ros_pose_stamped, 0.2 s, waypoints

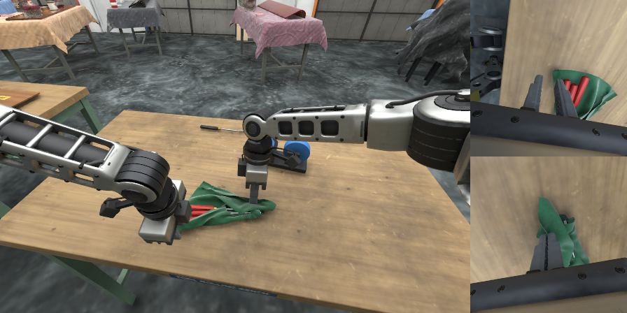R 442 -31 876, -23 1 -97, -97 5 23, 2. L 336 144 897, 13 -1 -99, 99 -4 13, 21. Base. Camera 123 4 1321, 73 3 -68, 5 -100 0
right_pose: {position: {x: 0.4420, y: -0.0311, z: 0.8759}, orientation: {x: 0.685, y: -0.719, z: -0.085, w: 0.080}}
right_gripper: {position: 0.0016}
left_pose: {position: {x: 0.3358, y: 0.1437, z: 0.8970}, orientation: {x: 0.720, y: 0.691, z: 0.044, w: 0.048}}
left_gripper: {position: 0.0206}
base: {forward: 0.0000, left: 0.0000, turn_left: 0.000}

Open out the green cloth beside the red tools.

right_pose: {position: {x: 0.4395, y: -0.0327, z: 0.8743}, orientation: {x: 0.687, y: -0.723, z: -0.053, w: 0.050}}
right_gripper: {position: 0.0000}
left_pose: {position: {x: 0.3464, y: 0.1401, z: 0.9061}, orientation: {x: 0.721, y: 0.692, z: 0.029, w: 0.029}}
left_gripper: {position: 0.0258}
base: {forward: -0.0001, left: 0.0001, turn_left: 0.000}
